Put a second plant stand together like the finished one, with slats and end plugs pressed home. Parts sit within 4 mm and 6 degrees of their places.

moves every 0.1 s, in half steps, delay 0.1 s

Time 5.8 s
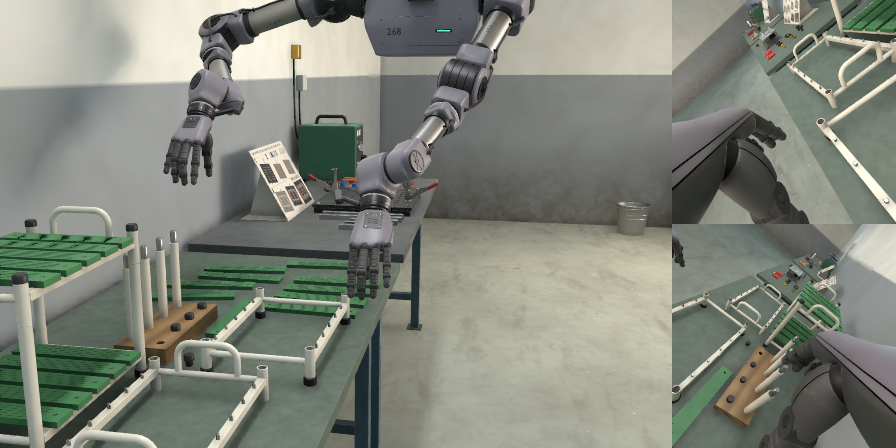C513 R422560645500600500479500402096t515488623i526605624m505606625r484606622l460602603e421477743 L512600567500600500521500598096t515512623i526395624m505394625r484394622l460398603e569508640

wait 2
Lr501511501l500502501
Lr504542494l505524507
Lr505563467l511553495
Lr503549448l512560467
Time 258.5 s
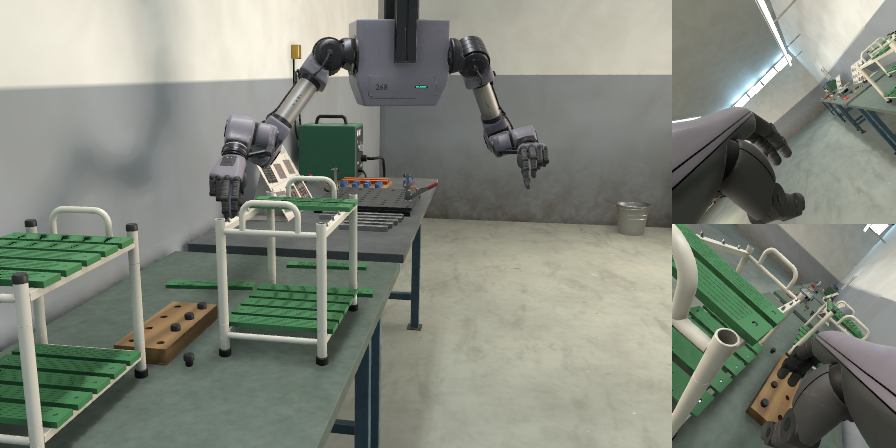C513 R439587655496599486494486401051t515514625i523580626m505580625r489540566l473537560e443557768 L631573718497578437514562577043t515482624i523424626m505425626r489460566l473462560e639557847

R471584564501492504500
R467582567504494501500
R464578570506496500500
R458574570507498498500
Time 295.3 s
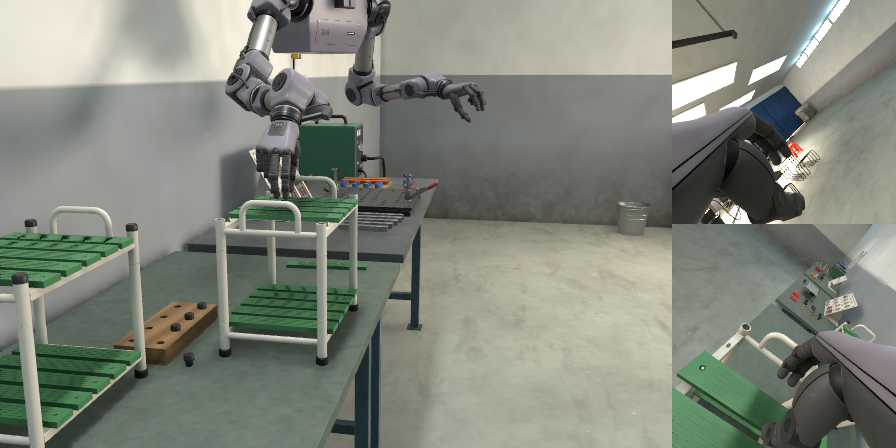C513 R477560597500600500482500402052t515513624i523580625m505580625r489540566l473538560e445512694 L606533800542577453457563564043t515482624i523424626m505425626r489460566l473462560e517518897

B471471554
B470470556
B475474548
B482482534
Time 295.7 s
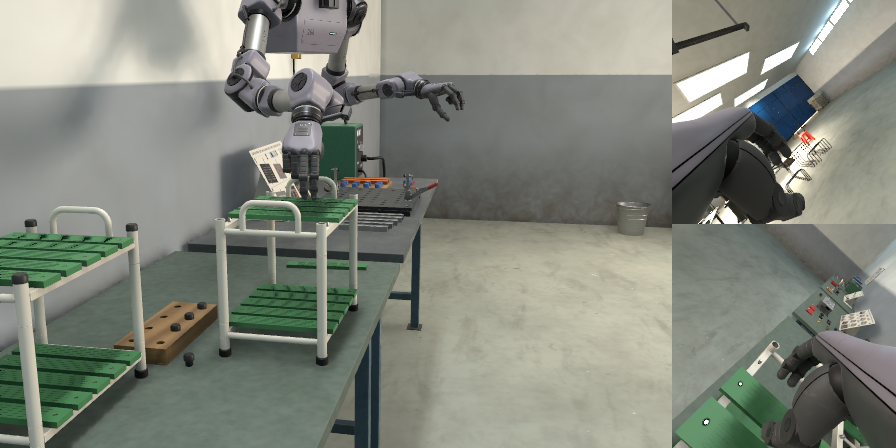C513 R492560595500600500497500400051t515514624i523579625m505579625r489540566l473538560e446512687 L589533816549577460447563557043t515482624i523424626m505425626r489460566l473462560e486518898

B492492515
hold
hold
hold
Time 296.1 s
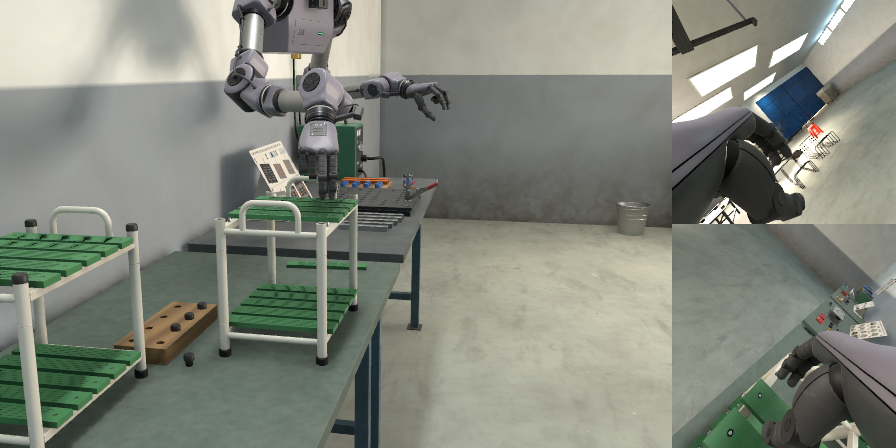C513 R496560595500600500501500400051t515514624i523579625m505579625r489540566l473538560e446512686 L584533820551577462445563555043t515482624i523424626m505425626r489460566l473462560e480518897

hold
hold
R525500513499488502500
R553498526499476502500
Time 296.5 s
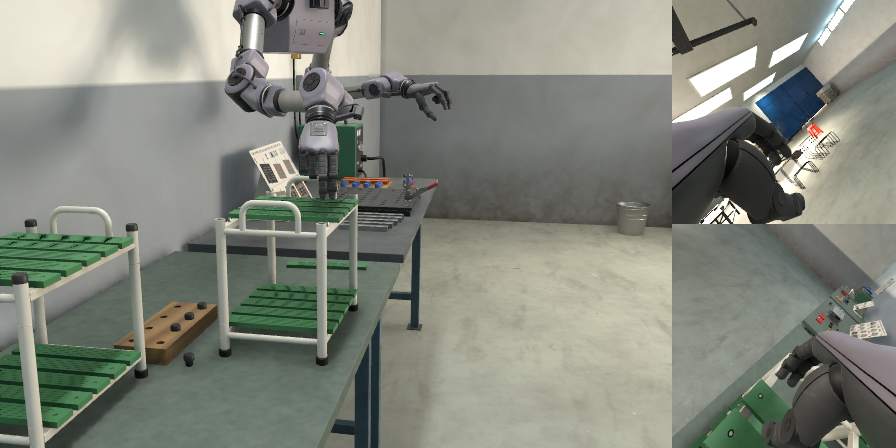C513 R498560596499600500504500400051t515514624i523579625m505579625r489540566l473538560e447512686 L584533819551577462445563555043t515482624i523424626m505425626r489460566l473462560e481518897

R575498535499468504500
R580498539497464503500
R582500544499462504500
R581502550499460504500
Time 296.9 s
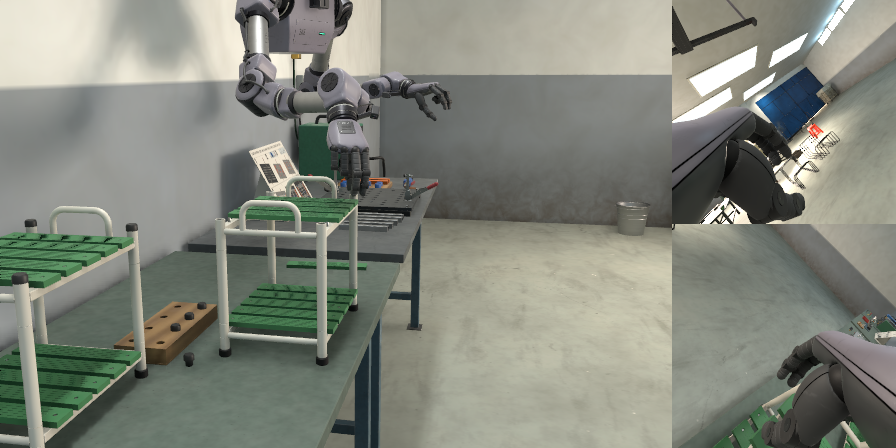C513 R514559604497600498529499404051t515514624i523579625m505579625r489540566l473538560e454516690 L584533819551577462445563555043t515482624i523424626m505425626r489460566l473462560e480518897

R579502553499460504500
R577506559499460504500
R576508565499462504500
R570510569497462503500
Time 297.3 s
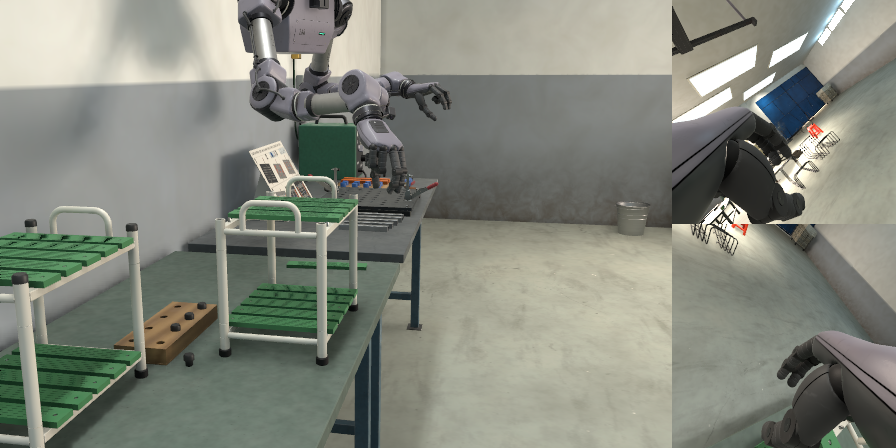C513 R530560616494600495555499417051t515514624i523579625m505579625r489540566l473538560e462519696 L584533819551577462445563555043t515482624i523424626m505425626r489460566l473462560e480518897

R564514574499462504500
R559516576499462504500
R555516581501460504500
R551522588501460504500
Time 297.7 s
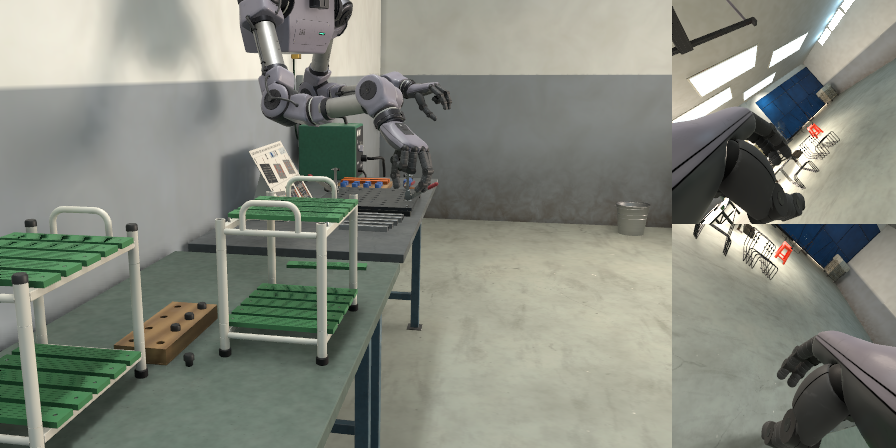C513 R543563632493599492577500436051t515514624i523579625m505579625r489540566l473538560e468524705 L584533819551577462445563555043t515482624i523424626m505425626r489460566l473462560e480518897

R544524590501460504500
R539526593501462503500
R530528596503462503500
R522532600505462504500
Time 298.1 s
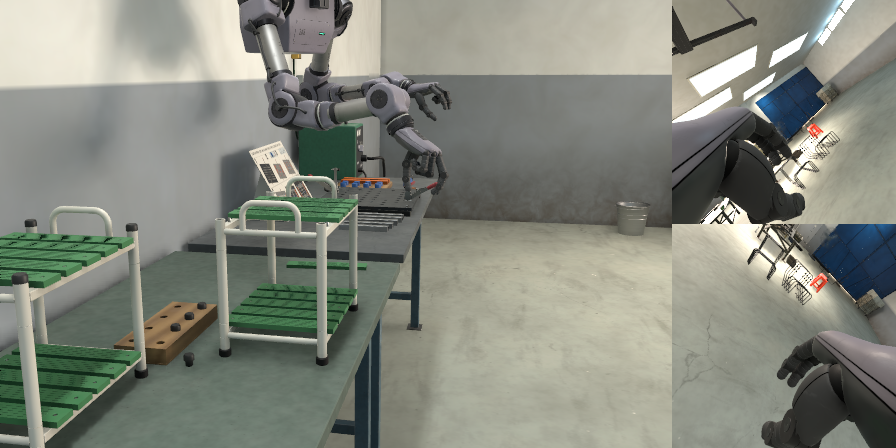C513 R551569652492599490592503460051t515514624i523579625m505579625r489540566l473538560e470528716 L584533819551577462445563555043t515482624i523424626m505425626r489460566l473462560e480518897

R515536602505462504500
R509538602505460504500
R499538605505460504500
R492540602505462504500
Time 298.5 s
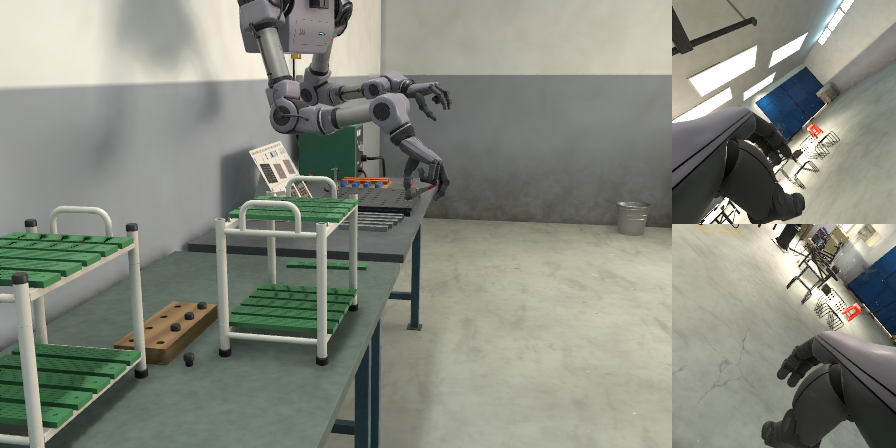C513 R553576674492599491599507488051t515514624i523579625m505579625r489540566l473538560e469532728 L584533819551577462445563555043t515482624i523424626m505425626r489460566l473462560e480518897

R483544604507462504500
R476544604508460502500
R468542599508462502500
R461544594508462502500
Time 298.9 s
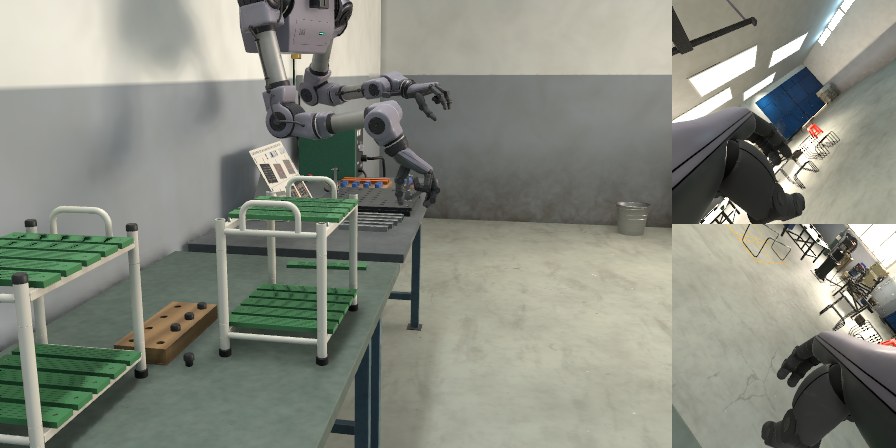C513 R548585696492599492598509517051t515514624i523579625m505579625r489540566l473538560e464535740 L584533819551577462445563555043t515482624i523424626m505425626r489460566l473462560e480518897

R454544590508462502500
R449544586508462502500
R441546584508462502500
R435544582508460502500
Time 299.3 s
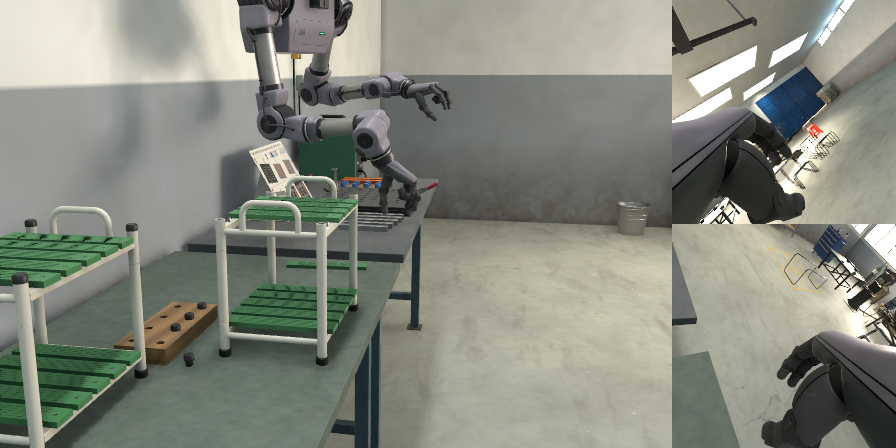C513 R538595715493600495589509544051t515514624i523579625m505579625r489540566l473538560e456537750 L584533819551577462445563555043t515482624i523424626m505425626r489460566l473462560e480518897

R430544572506462502500
R426544566506462500500
R424542559506462500500
R417542555506460500500
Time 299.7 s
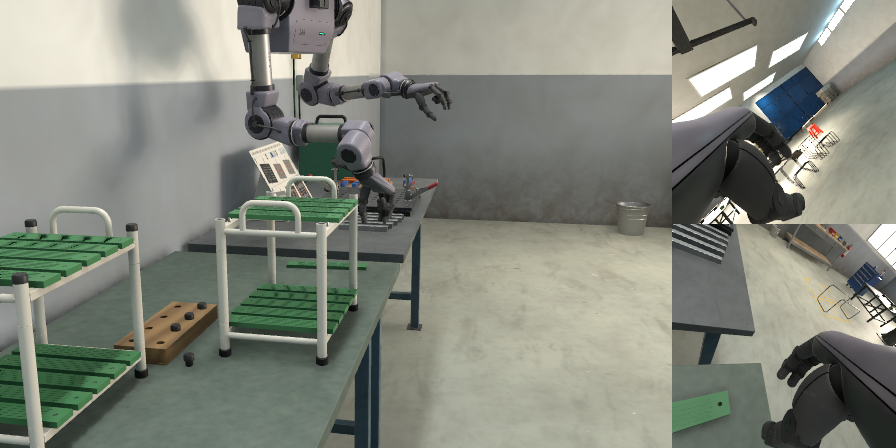C513 R522604729494600497573507568051t515514624i523579625m505579625r489540566l473538560e446537757 L584533819551577462445563555043t515482624i523424626m505425626r489460566l473462560e480518897

R415540546506462500500
R414540539504462499500
R412540532504462499500
R407540526505460497500
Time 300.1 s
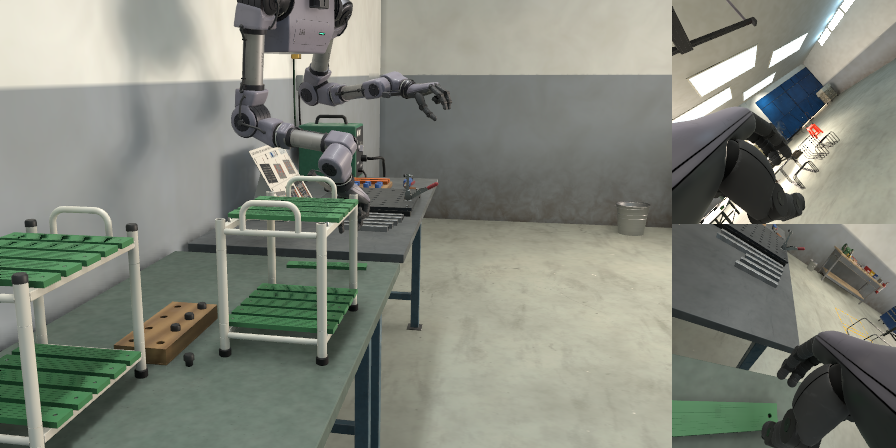C513 R504613738495600498551504586051t515514624i523579625m505579625r489540566l473538560e436535760 L584533820551577462445563555043t515482624i523424626m505425626r489460566l473462560e481518897

R408538516503462497500
R406536509503462497500
R406536505503462497500
R410538498503462497500
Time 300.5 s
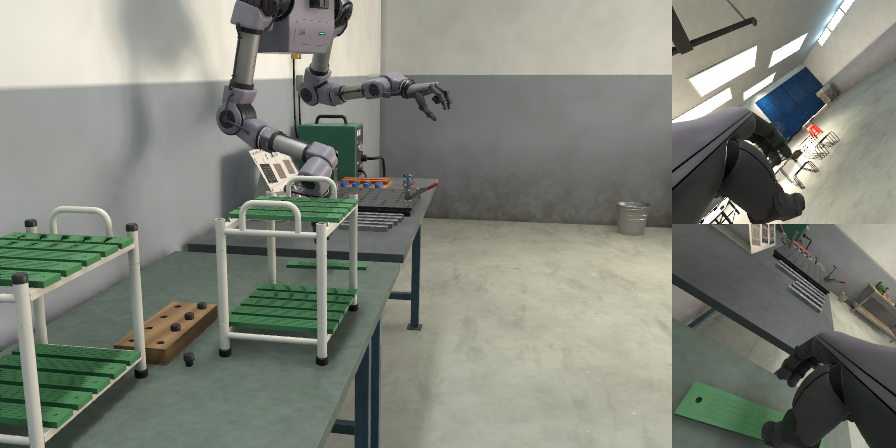C513 R484620741498600500525501597051t515514624i523579625m505579625r489540566l473538560e426534757 L584533819550577462445563555043t515482624i523424626m505425626r489460566l473462560e481518897

R435542498503474499500
R467542498500488500500
R492528499500496500500
hold
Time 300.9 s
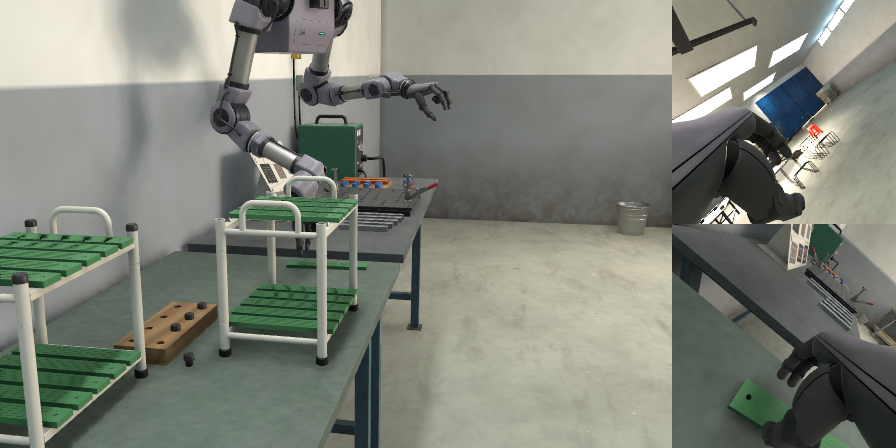C513 R475628740499600501512499599051t515514624i523579625m505579625r489540566l473538560e425534755 L584533819551577462445563555043t515482624i523424626m505425626r489460566l473462560e480518897

hold
hold
R499516502
R497532501501500498500
R499534502
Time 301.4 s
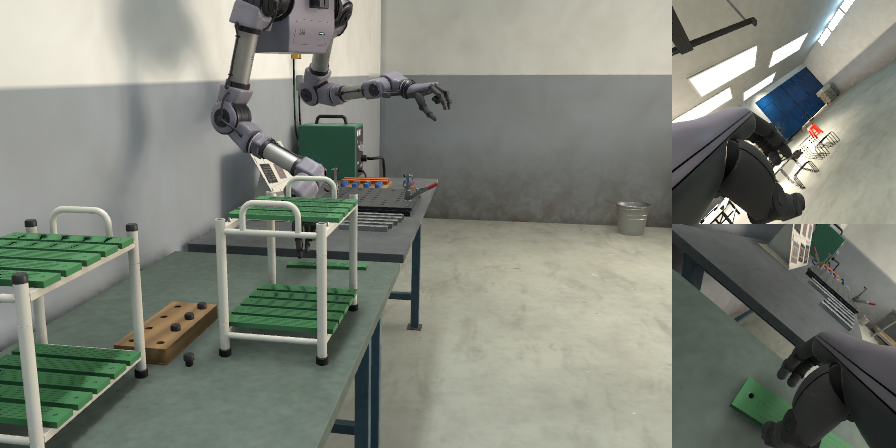C513 R475631741499600501512499599051t515514624i523579625m505579625r489540566l473538560e426534754 L584533819551577462445563555043t515482624i523424626m505425626r489460566l473462560e480518897

R500528500
R499526502
R500522500
R500512500
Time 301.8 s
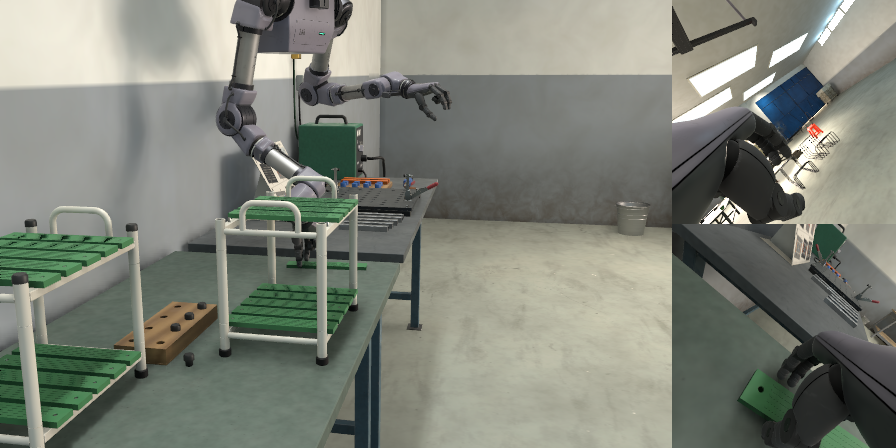C513 R475637741500600501512499599051t515514624i523579625m505579625r489540566l473538560e430535752 L584533819551577462445563555043t515482624i523424626m505425626r489460566l473462560e480518897

hold
Rt500503501i500496500m500496500
Rt500505501i500495500m500495500
Rm500495500
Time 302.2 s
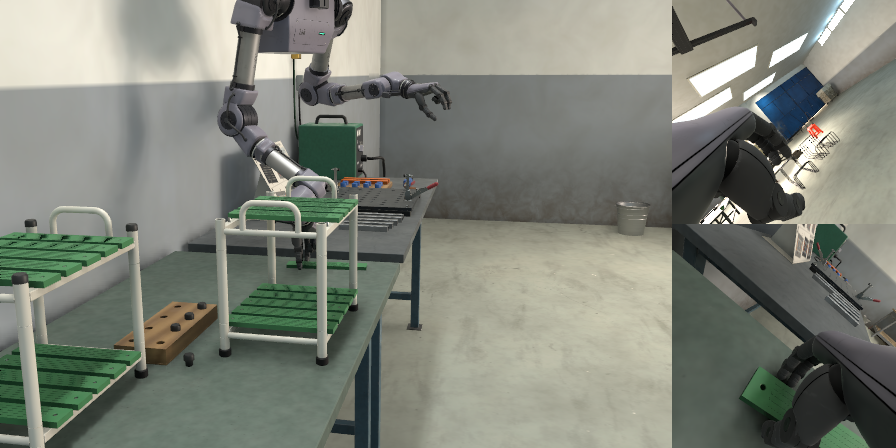C513 R475637740500600500512500599046t515515624i523577626m505576625r489540566l473538560e430535752 L584533819551577462445563555043t515482624i523424626m505425626r489460566l473462560e480518897

Rt500505500i500495500m500495500
Rt500505500i499495500m500495500
Ri499494500m500495500
Rt500506500m500500499
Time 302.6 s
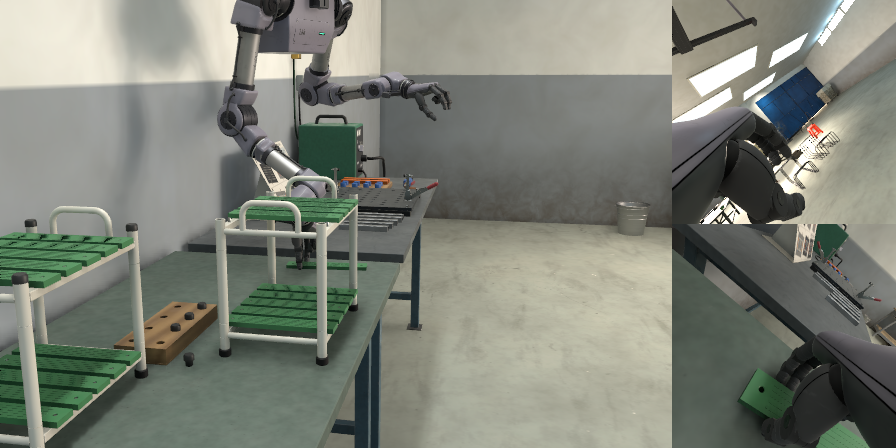C513 R475637740500600500512500599041t515516625i523572626m505571626r489540566l473538560e430535753 L584533819551577462445563555043t515482624i523424626m505425626r489460566l473462560e480518897

Rt500501500i499494500m500501500
Ri499494500
Rt500509499i500495499m500497500
Rt502525495i499490497m500490497r500500497l500500498
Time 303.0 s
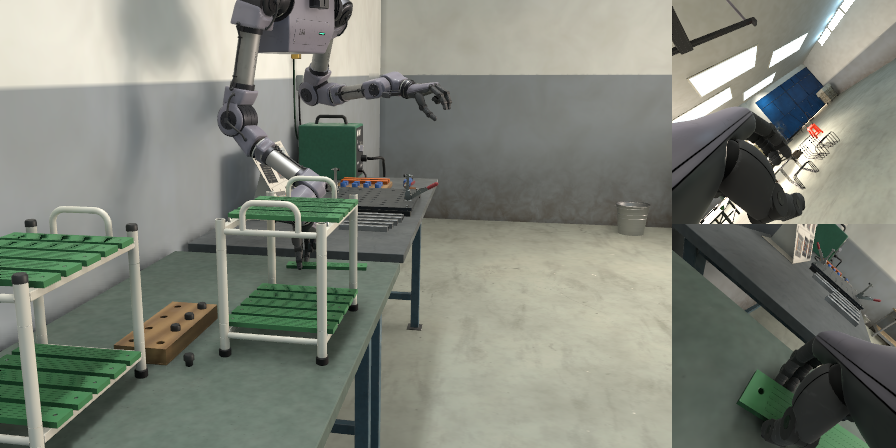C513 R475637741500600501512499599041t515515625i522569626m505571625r489540566l473538560e430535753 L584533819551577462445563555043t515482624i523424626m505425626r489460566l473462560e480518897

Rt503539489i499484495m500484494
Rt504540487i499483495m500485494r500500497l500500497
R501502504t504540486i498481494m500484494r500500497
R501496504l500500498
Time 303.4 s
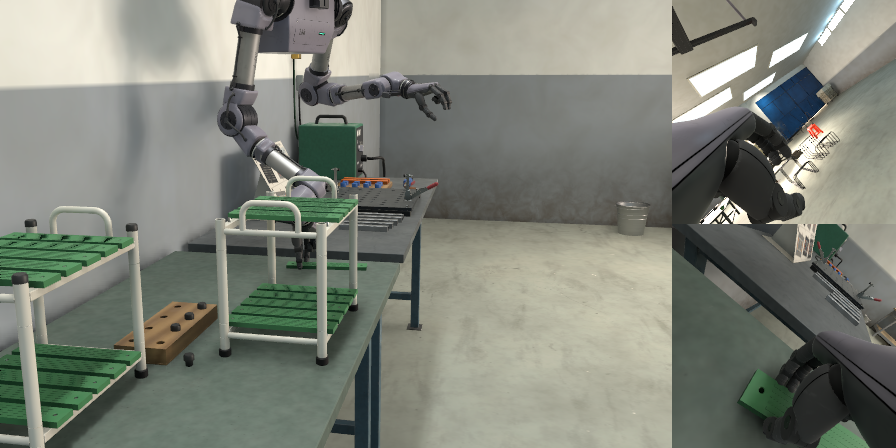C513 R475637740500600500512500599036t515518624i522569625m505569625r489540562l473538557e430535752 L584533819551577462445563555043t515482624i523424626m505425626r489460566l473462560e480518897

R499488504t504539487m500483494r500500497l500500498
R500480500r500500497l500500498
R500474500
R500474500r500501497l500501498
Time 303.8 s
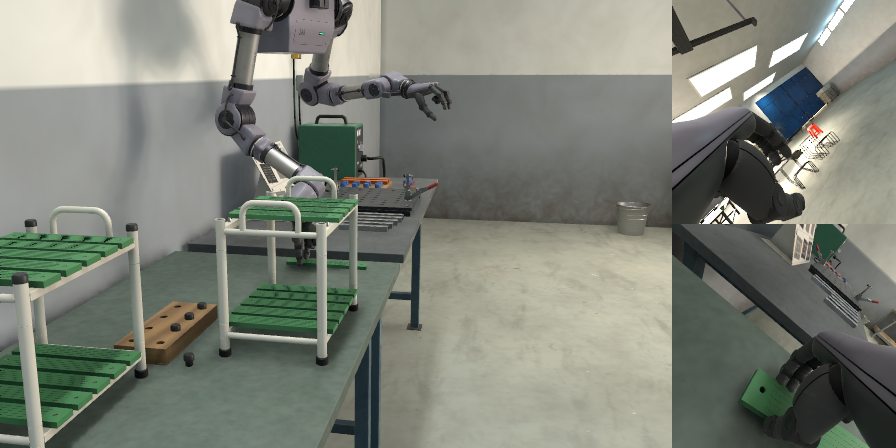C513 R475633741500600501512499599036t514519624i522569625m505570625r489540559l473538554e427535754 L584533819551577462445563555043t515482624i523424626m505425626r489460566l473462560e480518897

R500476500
R500482500
Rm500482493r500501499l500501498
R500498500
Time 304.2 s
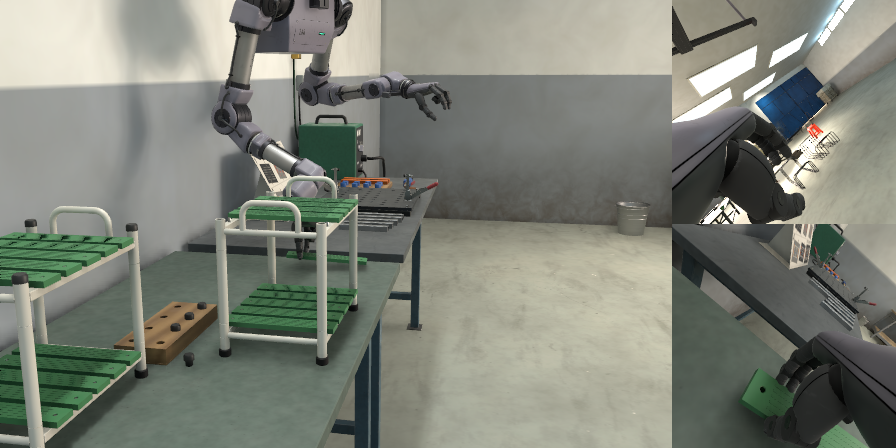C513 R475630741500600501512499599036t514519624i522569625m505570625r488542556l473539552e425534755 L584533819551577462445563555043t515482624i523424626m505425626r489460566l473462560e480518897

hold
hold
R500486500
R500470500
R498452499
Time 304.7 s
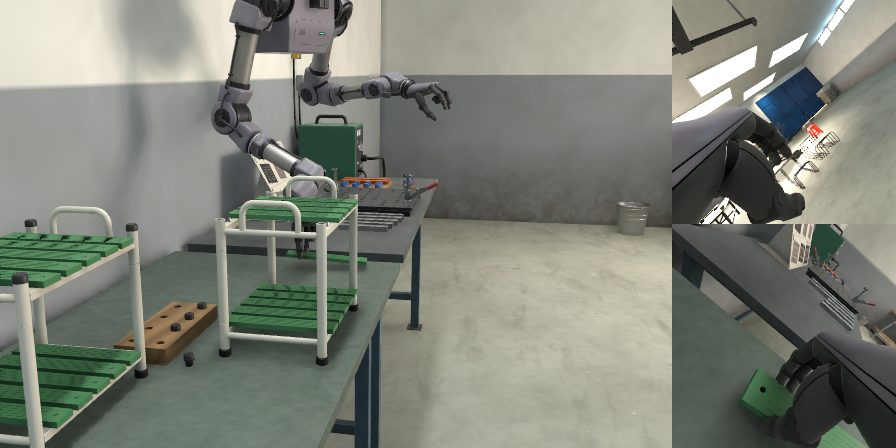C513 R475628741500600501512499599036t514519624i522569625m505570625r488542556l472539551e423533755 L584533819551577462445563555043t515482624i523424626m505425626r489460566l473462560e480518897

R501438498
R501422498
R501408492
R499404477
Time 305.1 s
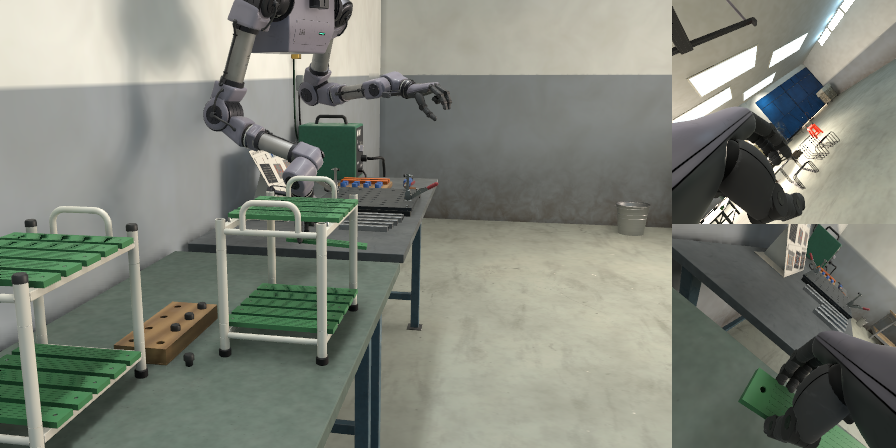C513 R475613740500600501512499599036t514519624i522569625m505570625r488542556l472539551e416530757 L584533819551577462445563555043t515482624i523424626m505425626r489460566l473462560e481518897

R500404456501502498500t506539487r500501500l500501500
R501416433
R500428416501502498500
R501438406501502498500
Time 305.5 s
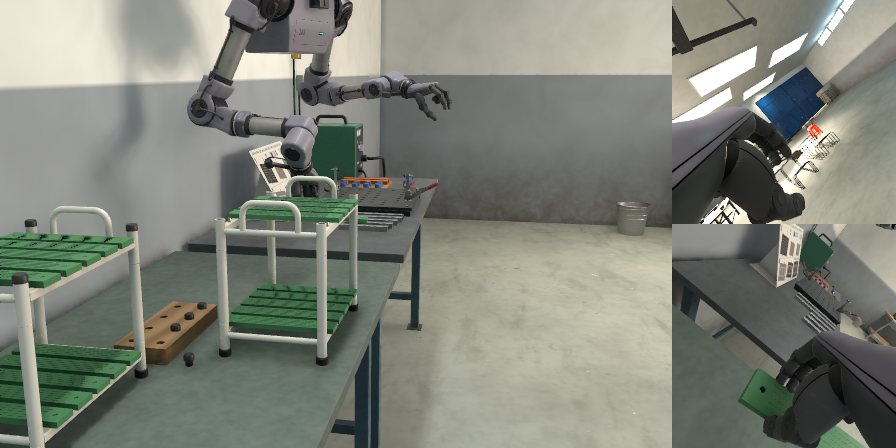C513 R475594730501600500513500599036t515519625i522569625m505569625r488543556l472540551e406526739 L584533820550577462445563555043t515482624i523424626m505425626r489460566l473462560e481518898

R500442403501502496500
R501444401501502496500
R501446401501502496500
R501446401499504496500
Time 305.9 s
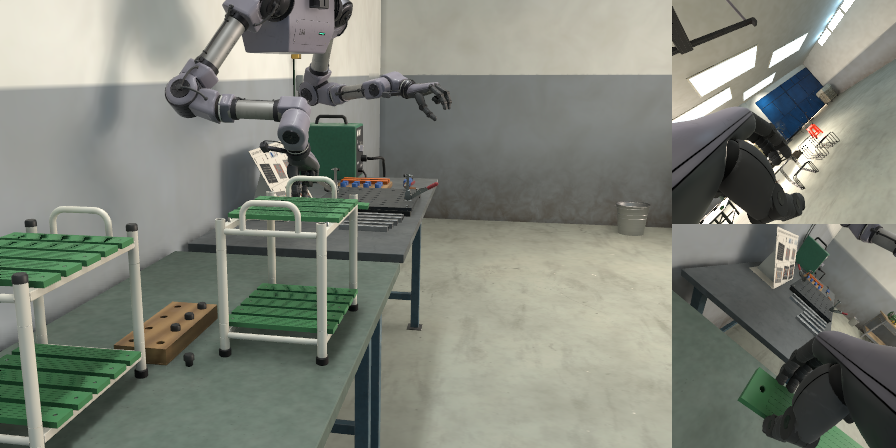C513 R475582710503600500514499599036t516518625i522569625m505569625r488543556l472540551e400510706 L584533819550577462445563555043t515482624i523424626m505425626r489460566l473462560e481518898

R501444401
R499444401501502496500
R501446401501502496500
R500446399499502496500
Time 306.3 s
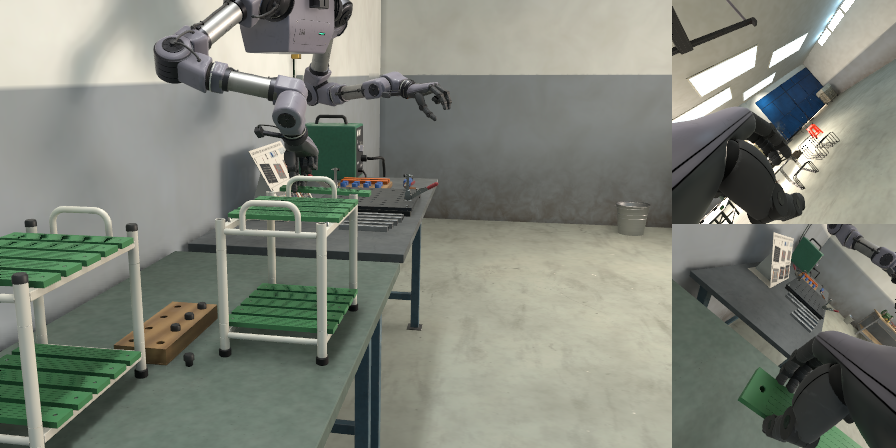C513 R475570689505600501516499599036t516518625i522569626m505569625r488543556l472540551e403484681 L584533819550577462445563555043t515482624i523424626m505425626r489460566l473462560e481518898

R501444401499502496500
R500444403
R500446403501502498500
R500454418501502498500
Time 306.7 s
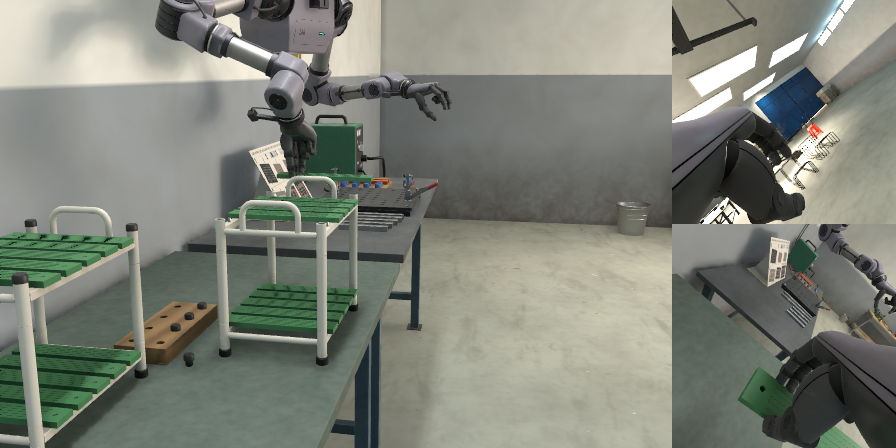C513 R475558668507600500518499598036t516518625i522569626m505569625r488543556l472540551e410467671 L584533819551577462445563555043t515482624i523424626m505425626r489460566l473462560e481518897

R499462432499502497500
R500478460
hold
hold
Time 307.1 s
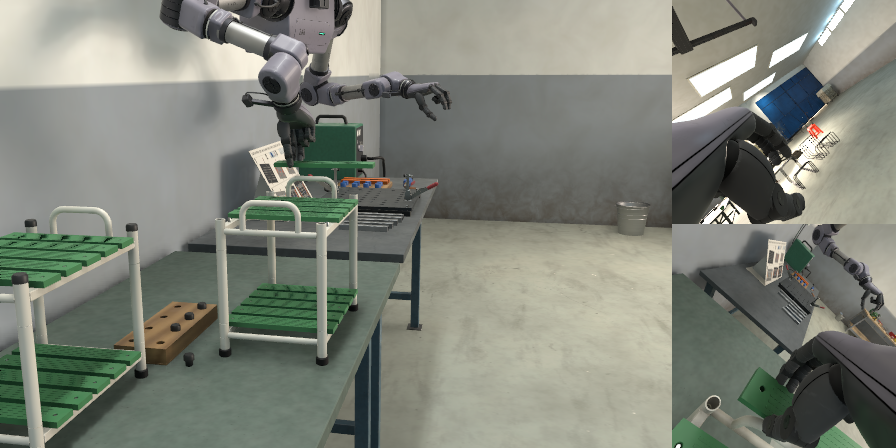C513 R475552656508600500519498598036t516518625i522569625m505569625r488543556l472540551e411466670 L584533819551577462445563555043t515482624i523424626m505425626r489460566l473462560e480518897

hold
hold
Rt503539487m500483492 B502494499
B505483498
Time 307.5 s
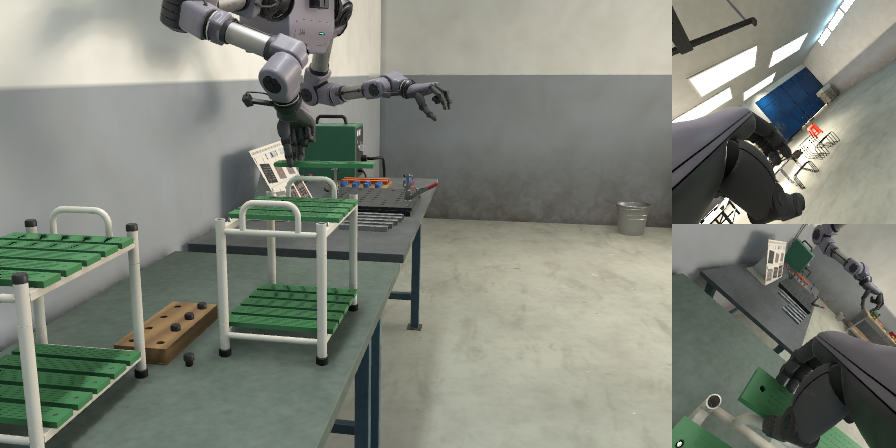C513 R475552656508600500519499598036t516518625i522569625m505569625r488543556l472540551e411466670 L584533819551577462445563555043t515482624i523424626m505425626r489460566l473462560e480518897

B509470497
B512460496
B515451495
B517443494
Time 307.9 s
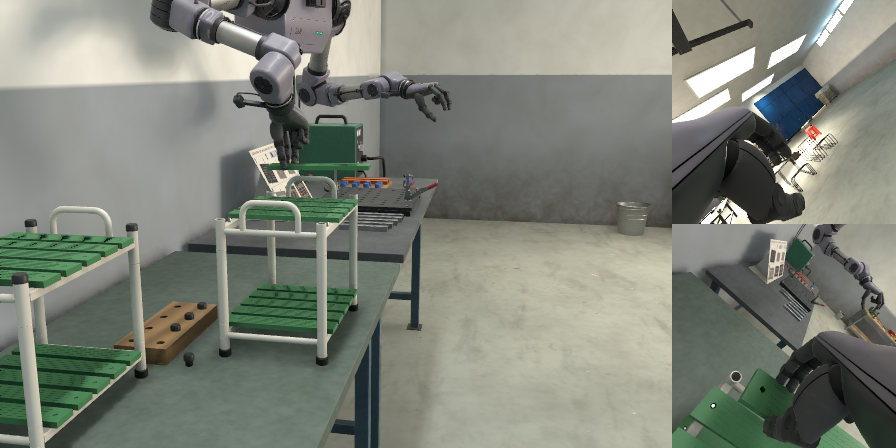C513 R471552640508600500520499598036t515519624i522569625m505569625r488543556l472540551e407466654 L581533801550577461446563556043t515482624i523424626m505425626r489460566l473462560e479518880

B518439493
B518436493
B518437494
B518440494
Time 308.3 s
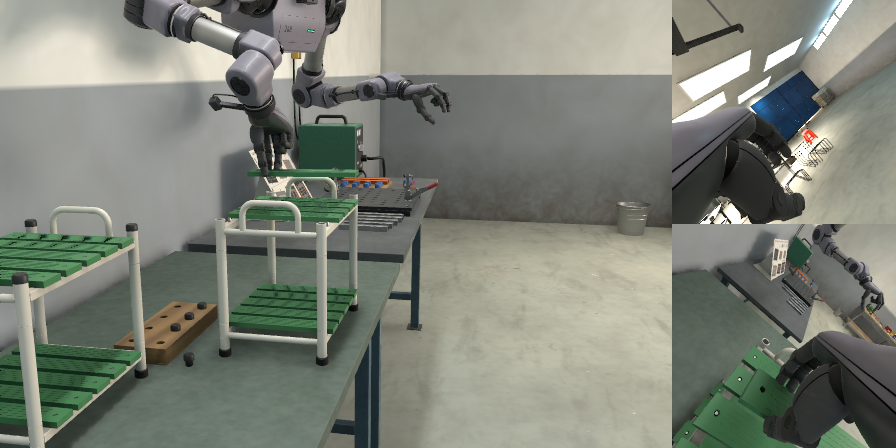C513 R462552612508600499522499598036t515519624i522569625m505569625r488543556l472540551e399466628 L576533772549577460447563557043t515482624i523424626m505425626r489460566l473462560e475518853

B516446494
B514453495
R499500502 B511463496
B507475497
